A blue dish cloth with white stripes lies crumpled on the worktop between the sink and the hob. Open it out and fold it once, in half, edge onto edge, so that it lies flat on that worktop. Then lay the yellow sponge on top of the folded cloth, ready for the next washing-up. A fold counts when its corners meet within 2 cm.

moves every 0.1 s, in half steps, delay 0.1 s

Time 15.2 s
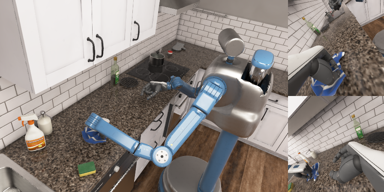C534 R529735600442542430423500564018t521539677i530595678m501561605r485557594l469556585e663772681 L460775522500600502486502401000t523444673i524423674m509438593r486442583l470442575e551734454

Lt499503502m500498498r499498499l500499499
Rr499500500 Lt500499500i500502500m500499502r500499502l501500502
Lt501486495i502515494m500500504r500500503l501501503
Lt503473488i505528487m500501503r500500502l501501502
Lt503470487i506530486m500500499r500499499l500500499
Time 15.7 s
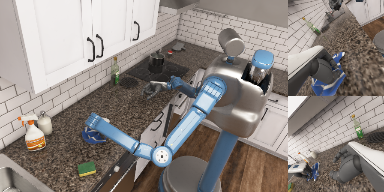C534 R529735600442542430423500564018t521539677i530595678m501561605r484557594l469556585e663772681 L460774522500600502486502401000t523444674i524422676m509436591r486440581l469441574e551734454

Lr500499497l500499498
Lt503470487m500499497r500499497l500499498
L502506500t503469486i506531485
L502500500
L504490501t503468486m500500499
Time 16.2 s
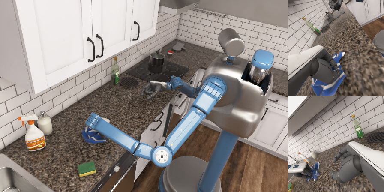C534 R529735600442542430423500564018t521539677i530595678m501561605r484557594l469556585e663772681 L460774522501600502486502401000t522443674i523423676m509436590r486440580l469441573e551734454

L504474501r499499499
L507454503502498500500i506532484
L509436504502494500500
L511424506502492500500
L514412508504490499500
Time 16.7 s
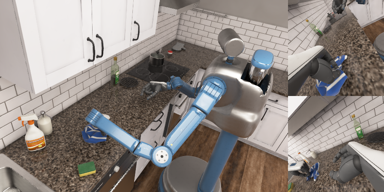C534 R529735600442542430423500564018t521539677i530595678m501561605r484557594l469556585e663772681 L461765523501600503489503401000t522443674i524423676m509436589r485439580l469441573e551732452

L516402511504486499500
L521396512506482497500
L523394516506482497500
L528394517507480497500
L530396521507480497500
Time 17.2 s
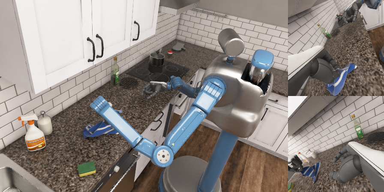C534 R529735600442542430423500564018t521539677i530595678m501561605r484557594l469556585e663772682 L465742525501600506501506400000t522443674i524423676m509436589r485439580l469441573e550726448

L535398524507480497500
L540402529507480497500
L547404532507480497500e494490499
L552408535507480497500t504468486
L556412538508480498500
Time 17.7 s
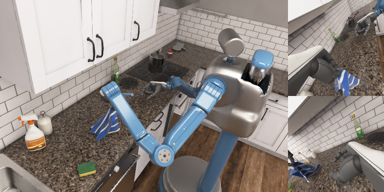C534 R529735600442542430423500564018t521539677i530595678m501561605r484557594l469556585e663772682 L475714533502599513522512403000t522443674i524423676m509436589r485439580l469441573e549722446

L557416540506480497500
L554424536506482497500i506533484
L547434532506486497500
L540446527506488499500t504467486
L531458523506492499500t504467485
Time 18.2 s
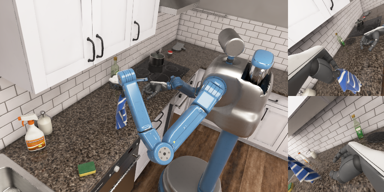C534 R529735600442542430423500564018t521539677i530595678m501561605r484557594l469556585e663771681 L487695542501599517537516409000t522443675i524423677m509436589r485439580l469441573e546716444

L523470516504494497500i506534483
L516480509504496497500t505466485i507534483
L509488504t504466485
hold
hold
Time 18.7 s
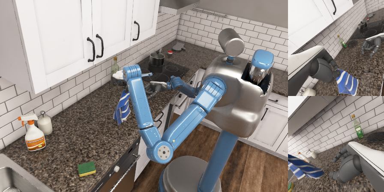C534 R529735600442542430423500564018t521539677i530595678m501561605r484557594l469556585e663771681 L491689545501598520542518411000t521443675i523423677m509436589r485439580l469441573e545713444

Li507535483
hold
hold
Lt505465484
hold
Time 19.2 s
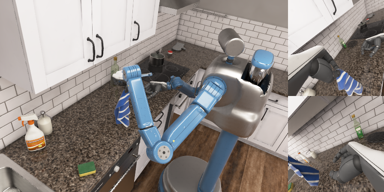C534 R529735600442542430423500564018t521539677i530595678m501561605r484557594l469556585e663771681 L491689545501598520541518411000t521443675i523424677m509436589r485439580l469441573e545713444

Li507535482
hold
hold
Rr501500500
hold
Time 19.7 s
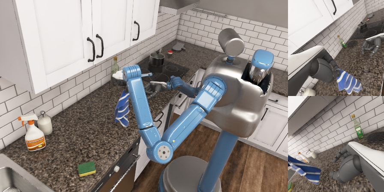C534 R529735600442542430423500564018t521539677i530595678m501561605r484557594l469556585e663771681 L491689545501598520541518411000t521443675i523423677m509436589r485439580l469441573e545713444

hold
hold
hold
hold
hold
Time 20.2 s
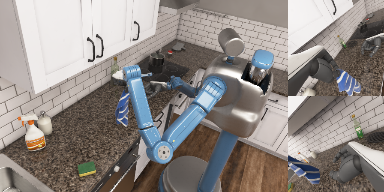C534 R529735600442542430423500564018t521539677i530595678m501561605r485557594l469556585e663771681 L491689545501598520541518411000t521443675i523423677m509436589r485439580l469441573e545713444

hold
hold
hold
hold
hold
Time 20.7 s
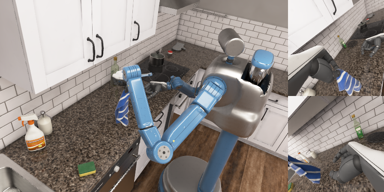C534 R529735600442542430423500564018t521539677i530595678m501561605r485557594l469556585e663771681 L491689545501598520541518411000t521443675i523423677m509436589r485439580l469441573e545713444

hold
hold
Rr499500500
hold
hold
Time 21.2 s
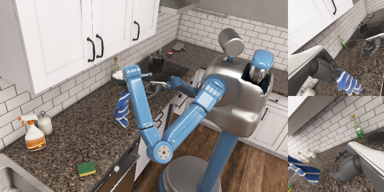C534 R529735600442542430423500564018t521539677i530595678m501561605r485557594l469556585e663771681 L491689545501598520541518411000t521443675i523423677m509436589r485439580l469441573e545713444

hold
hold
hold
hold
hold
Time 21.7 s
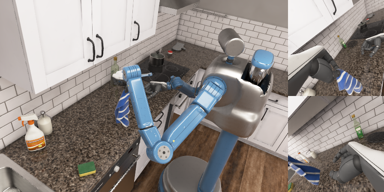C534 R529735600442542430423500564018t521539677i530595678m501561605r484557594l469556585e663771681 L491689545501598520541518411000t521443675i523423677m509436589r485439580l469441573e545713444

hold
hold
hold
hold
hold
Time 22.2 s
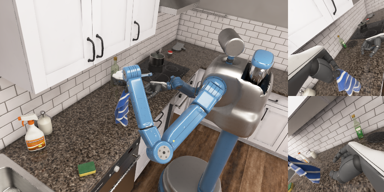C534 R529735600442542430423500564018t521539677i530595678m501561605r484557594l469556585e663771681 L491689545501598520541518411000t521443675i523423677m509436589r485439580l469441573e545713444

hold
hold
hold
hold
hold
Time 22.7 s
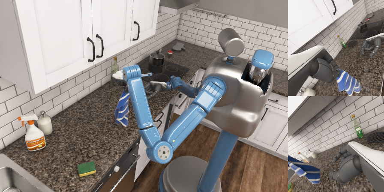C534 R529735600442542430423500564018t521539677i530595678m501561605r484557594l469556585e663771681 L491689545501598520541518411000t521443675i523423677m509436589r485439580l469441573e545713444

hold
hold
hold
hold
hold
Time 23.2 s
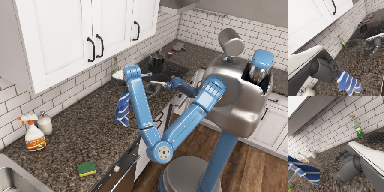C534 R529735600442542430423500564018t521539677i530595678m501561605r484557594l469556585e663771681 L491689545501598520541518411000t521443675i523423677m509436589r485439580l469441573e545713444

hold
hold
hold
hold
hold
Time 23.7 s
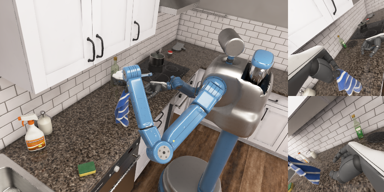C534 R529735600442542430423500564018t521539677i530595678m501561605r484557594l469556585e663771681 L491689545501598520541518411000t521443675i523423677m509436589r485439580l469441573e545713444

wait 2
R506500499 L508502500500498500500
R509504496 L512508500500496500500
R513508491 L520516498498494500500
R518510486502500500500 L528522499498492500500
R521512480502502498500 L538526499500492502500
R524514477504502497500 L547528499500492500500
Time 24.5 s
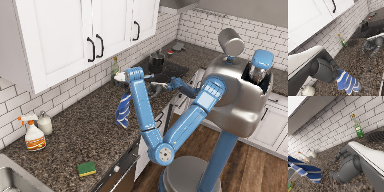C534 R531737598442542431423500564018t521539677i530595678m501561605r484557594l469556585e665772680 L494693545500598519545517413000t521443675i523424677m509436589r485439580l469441573e548717443

R526514475504502497500 L557528497498492500500
R528516474506502497500 L563526498498492500500
R527514472505502495500e500510478 L563520498
R524510475505502495500e494508479 L561516498498496498500
R520508478505502495500e494508479 L553512498
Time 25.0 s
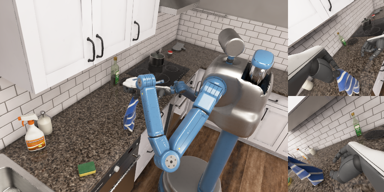C534 R537741592442547434425500566018t521539677i530595678m501561605r484557594l469556585e668776673 L507700544497598520551519416000t521443675i523424677m509436589r485439580l469441573e558729444

R517508482e496508480 L542510498500498498500
R514504487502502498500e497504486 L533506500
R509502492502500498500e497502493 L522504500
Re495500497 L513498502498500498500
hold
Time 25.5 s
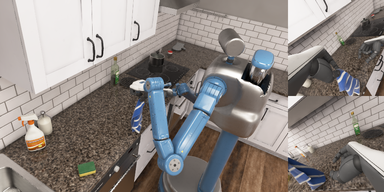C534 R540743587442550436426500567018t521539677i530595678m501561605r484557594l469556585e668777669 L517703543497598520553518417000t521443675i523424677m509436589r485439580l469441573e563734444

hold
hold
Rr501500500
hold
R504498501
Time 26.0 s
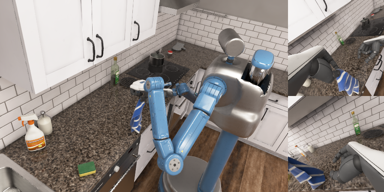C534 R540743587442550436426500567018t521539677i530595678m501561605r484557594l469556585e668777669 L517703543498598519553517417000t521443675i523424677m509436589r485439580l469441573e562733444

hold
hold
R504498501
hold
hold
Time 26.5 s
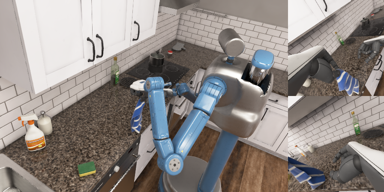C534 R540743587442550436426500567018t521539677i530595678m501561605r485557594l469556585e668777669 L517703543498598519553517417000t521443675i523424677m509436589r485439580l469441573e562733444

R502498502
hold
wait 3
Rr499500500
hold
L502498500502500498500
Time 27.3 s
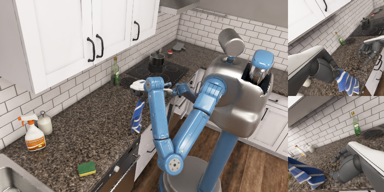C534 R540743588442550436426500567018t521539677i530595678m501561605r485557594l469556585e668777669 L517703543498598519553517417000t521443675i523424677m509436589r485439580l469441573e562733444

L500496498505502493500
L497494496510502488500
L493492495513504481500
L491490494516504477500
L489490494517506472500
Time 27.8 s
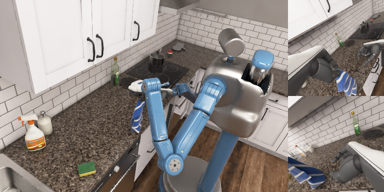C534 R540743588442550436426500567018t521539677i530595678m501561605r484557594l469556585e668777669 L517702543507597525553518417000t521443675i523424677m509436589r485439580l469441573e563735445

L489490494519506470500e496518519
L488492492519506470500
L488492492519506470500
L491492494519506472500
L493492495517504474500
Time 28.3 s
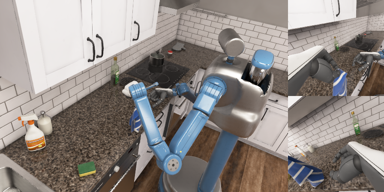C534 R540743588442550436426500567018t521539677i530595678m501561605r484557594l469556585e668777669 L514700541533586539553517417000t521443675i523423677m509436589r485439580l469441573e562739449

L493494497514504479500
L495496497509502484500
L500498498506502491500
hold
L502496502500500498500
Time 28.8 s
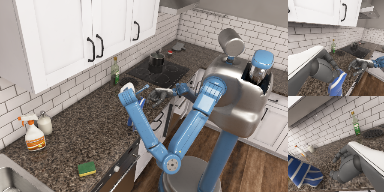C534 R540743588442550436426500567018t521539677i530595678m501561605r484557594l469556585e668777669 L513698541548574547554518418000t521443675i523423677m509436589r485439580l469441573e562742452

L502496502
hold
hold
hold
hold
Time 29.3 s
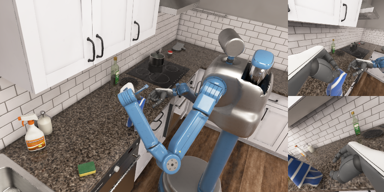C534 R540743588442550436426500567018t521539677i530595678m501561605r484557594l469556585e668777669 L513698541549573547554517417000t521443675i523423677m509436589r485439580l469441573e562742452

hold
hold
hold
hold
hold
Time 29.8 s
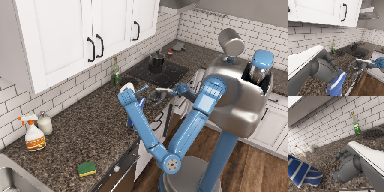C534 R540743588442550436426500567018t521539677i530595678m501561605r484557594l469556585e668777669 L513698541549573547554517418000t521443675i523423677m509436589r485439580l469441573e562742452

hold
hold
hold
hold
hold
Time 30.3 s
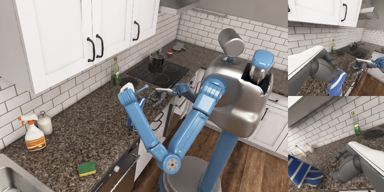C534 R540743588442550436426500567018t521539677i530595678m501561605r484557594l469556585e668777669 L513698541549573547554517418000t521443675i523423677m509436589r485439580l469441573e562742452

hold
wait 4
R500496502500498500500t500503500i499502500m500501500r501500500 L504496501500502500500
R494494503500494500500i499500500 L504494501500506500500
R489492504502490500500 L503494504500508500500
R483488505502484500500i499500500 L503492504500512502500
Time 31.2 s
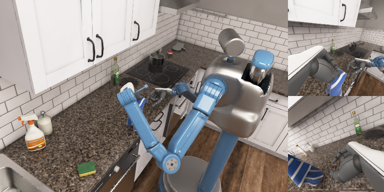C534 R539743588444551434424500565017t521541677i530596679m501562605r485557594l469556585e667777670 L513698541550573546552517416000t521443675i523423677m509436589r485439580l469441573e561741452

R477484507502478500500i499499499e455468562 L503488506500516502500
R471482508502474500500e447456575 L503486506500518500500
R465480509502468500500i499500500e441446583 L505486505500522500500e471464489
R463476509502464500500e435436586 L505484505500524500500e473448475
R463474507502464500500i499497500e430428583 L505484505500526500500e470448479
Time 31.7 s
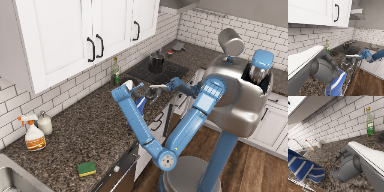C534 R533740588458552426413499549016t521541677i530595678m501562605r485557594l470556585e656768685 L513696541556573538539517410000t521443675i523423677m509436589r485439580l469441573e555736452

R462474501504464499500t501504499i500500499r500500499 L505486505500526500500e469448486
R461476497504462499500t501516496i501489497m500500497r500501496l501500497 L505488505500526500500e471446485
R462476493502462500500t500499500i499503500m499500500r500500499l501500500 L505488505502526500500e468454494
R465476488502464500500i498501501r500500501 L505490507502524500500e465470511
R466476484502466500500i498506501 L505494507500524500500e467468508
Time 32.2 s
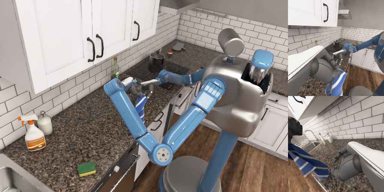C534 R523735586488555418401499514008t522548675i531593677m501561604r485557592l470556583e638749703 L514693542564574522514517402000t522443675i523424677m509436589r485439580l469441573e547722447

R468478484502468500500i499499500 L505494505500522500500e472458501
R473482485502472500500i499501500 L507494505500520500500
R479484486502476502500i499497500 L507494505500516500500e478480510
R484486489502482502500t501507499i500499499r499500499 L505496505500512500500e481480506
R491490494502488500500t502522494i502485495m500500497r499500496l500501497 L505496503500508500500e488480500
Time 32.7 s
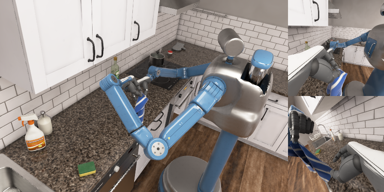C534 R517731582509557418401500488016t521541676i530596678m501561605r485557594l470556585e622734706 L515692543567574509495517402000t522443675i523424677m509436589r485439580l469441573e541715449

R495492495500492500500t504535488i504472490m500499495l501500496 L504496501502506500500e492482500
Rt503532487i503471489m500499495r500500496l501501496 Le494490501
Rt502518492i500483493m500499495r500501496l501501496
Rt498474508i490522507m500501505r500500504l501499504
Ri490523508
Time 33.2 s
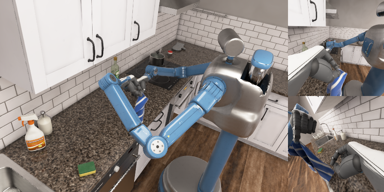C534 R515730581514557419401500483000t521573666i538572670m501561599r484557588l469557579e618731705 L515692543568573507492518402000t522443675i523424677m509436589r485439580l469441573e539711448

Rt500470509i491522507
Ri496505501
Ri498502500
Ri499500500
hold
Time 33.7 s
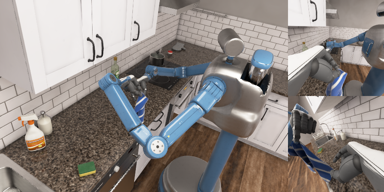C534 R515730581513557419401500483016t521541676i530596678m502561605r485557594l469555585e618731705 L515692543568573508492518402000t522443675i523424677m509436589r485439580l469441573e539711448

Ri499500500
hold
Rr501500500
Ri499500500
hold
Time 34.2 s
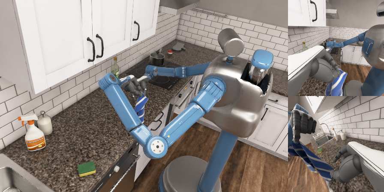C534 R515730581513557419401500483018t521541676i530597678m502561605r485557594l470555585e618731705 L515692543568573508492518402000t522443675i523424677m509436589r485439580l469441573e539711448

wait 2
Rt501505499i500499499m499500500r500500499l500500499
Rt502520495i502485495m499500497r500501496l500501497
Rt504533489i504471490m499499495r500500496l501501496
Rt504532487i504470488m500499495r500500496l502501496
Rt502520491i499481493m500499495r500500496l501501496
Rt501507497i495496499m500499495r500501496l501501497
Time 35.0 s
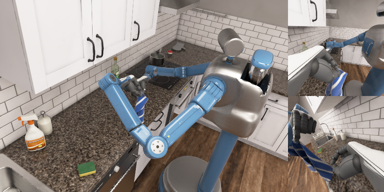C534 R515730581513557419401500483000t523568668i539573670m501561601r485557589l470556580e618731705 L515692543568573508492518402000t522443675i523424677m509436589r485439580l469441573e539711448

Rt501496502i493506503m500500495r500501496l500501497
Rt500470510i491529508m500501506r499500507l500498506
Rt501470509i494523507m500502508
Ri495514504
Ri497502500r500500502
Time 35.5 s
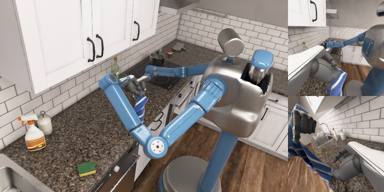C534 R515730581513557419401500483014t521544676i530598679m502561604r485557593l469555584e618731705 L515692543568573508492518402000t522443675i523424677m509436589r485439580l469441573e539711448

Rt501499501
Rm499501502r501500500
Ri498497500
Rt500504499i499501500m499500501
Rt501519494i501486496m499500498r500501497l501501497
Rt503532489i503472491m499499495r500500496l501501496
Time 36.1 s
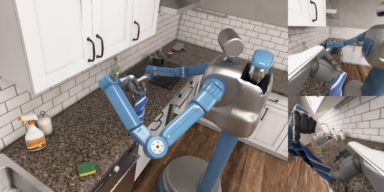C534 R515730581513557419401500483016t521543676i529598679m502561604r486557594l469555585e618731705 L515692543568573508492518402000t522443675i523424677m509436589r485439580l469441573e539711448

Rt504534487i504468488r500500496l502501496
Rt503521491i502479492m500499495r500500496l501501496
Rt501509496i498491496m500499495r500501496l501501496
Rt501498500i494502501m500500495r500501496
Rt501490504i494508504m500500495r500501496l500501497
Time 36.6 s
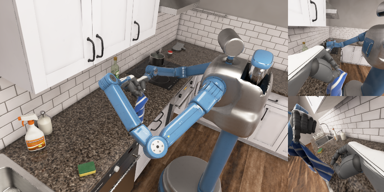C534 R515730581513557419401500483000t521570667i536575671m502560597r485558587l470557578e618731705 L515692543568573508492518402000t522443675i523424677m509436589r485439580l469441573e539711448

Rt500470509i493525507m500502509r500499508l500498507
Ri496519506
Ri496510503
Rt500494501i497501500
Rm499501502
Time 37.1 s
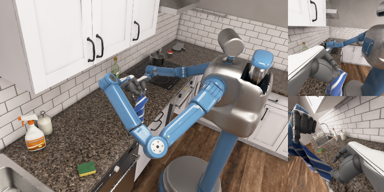C534 R515730581513557419401500483017t520541676i530598679m502561604r486557594l469555584e618731705 L515692543568573508492518402000t522443675i523424677m509436589r485439580l469441573e539711448

Rt501500500
Ri499500500
hold
hold
hold
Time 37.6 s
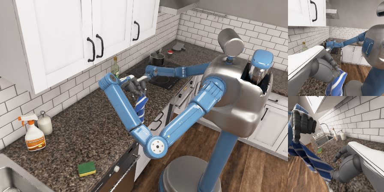C534 R515730581513557419401500483019t521540676i530599679m502561604r486557594l469555584e618731705 L515692543568573508492518402000t522443675i523424677m509436589r485439580l469441573e539711448

R504498499
R507498495498500500500t501510498i500492498m499500499r500500498l501501499
R511500486494500499500t503524493i503478493m499500496r500500496l501501496
R519504474489502498500t504536486i505466487m499499495r500500496
R526508464485502497500t503528488i503473489m500499495r500500496l501501496
R532510455481502498500t501515494i499488495m500499495r500500496l501501496
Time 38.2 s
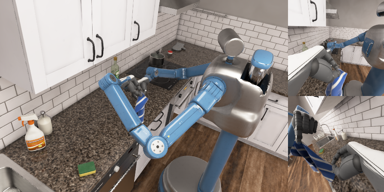C534 R517730577514553416401500484000t523565668i537575671m501561601r485557590l470556581e619734704 L515692543568573508492518402000t522443675i523424677m509436589r485439580l469441573e540711448

R535508448479502498500t501503500i494503502m500499495r500501496
R534508445481502498500t501493504i494509505m500500495r500501496l501501497
R528506446485502497500t501487505i494510504m500500495r500501496l500501497
R523504449489502498500t501471509i495518506m499501506r500500503l500499503
R515502452m499500506
